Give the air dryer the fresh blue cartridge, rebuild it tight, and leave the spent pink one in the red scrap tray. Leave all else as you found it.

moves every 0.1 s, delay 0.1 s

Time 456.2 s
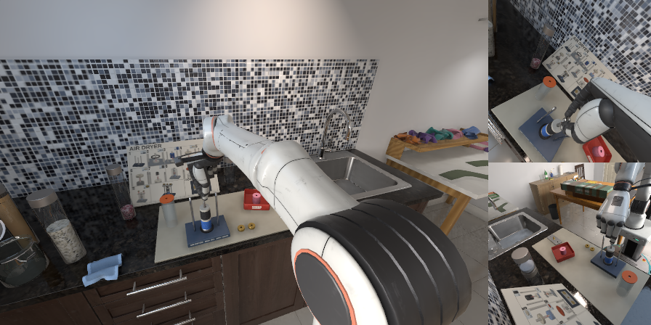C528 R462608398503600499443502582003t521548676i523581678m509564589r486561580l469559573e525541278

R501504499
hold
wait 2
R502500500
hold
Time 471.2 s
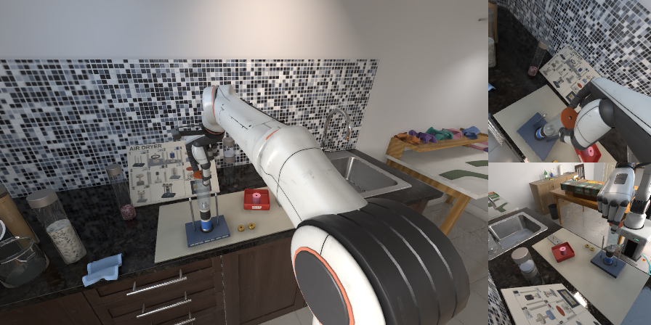C528 R462590397502600499443502582026t521534676i522598678m509564589r485561579l469559572e525541278

R501505499
R501504499
R501504499
R501504499
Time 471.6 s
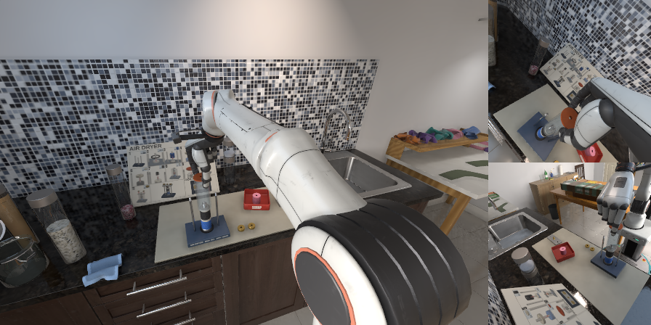C528 R462593397502600499443502582026t521534676i522598678m509564589r485561579l469559572e526541278

R501504499
R501504499
R501504499
R501504499
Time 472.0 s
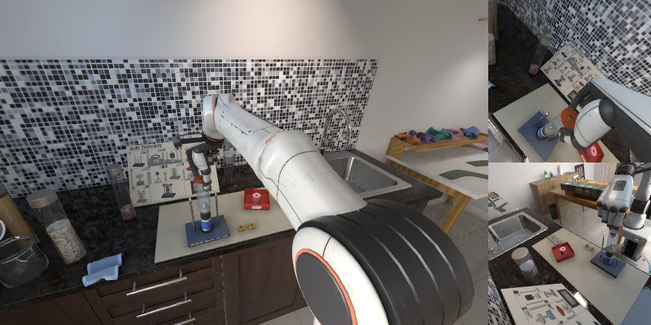C528 R462595397502600499443502582026t521534676i522598678m509564589r485561579l469559572e526540278

R501504499
R501504499
R501504499
R501504499
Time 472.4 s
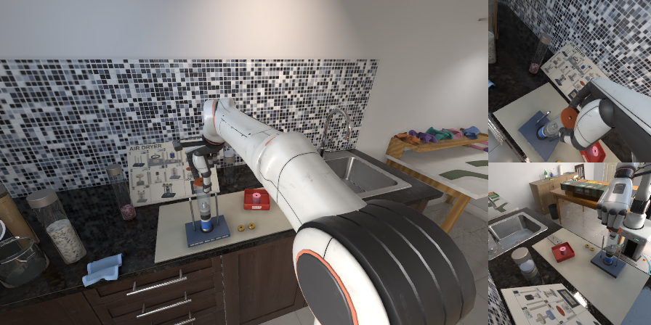C528 R462598397502600499443502582026t521534676i522598678m509564589r485561579l469559572e526540278

R501504499
R501505499t502514497
R501505500
R501505500
